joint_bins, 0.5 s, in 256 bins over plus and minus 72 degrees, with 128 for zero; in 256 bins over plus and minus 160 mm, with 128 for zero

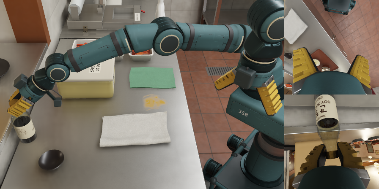R joints 24 62 -20 35 2 21 -1, 779 -622 157, 68 -41 -61, 52 85 1, 27. L joints -38 26 -1 93 -16 74 43, 462 -46 335, 0 0 -100, 0 100 0, 87. Torso joints 111. Camera 965 105 752, -55 -52 -65, -69 73 0

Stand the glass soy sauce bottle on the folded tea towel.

115 104 122 170 125 113 130 12 128 128 128 128 128 128 128 254 128
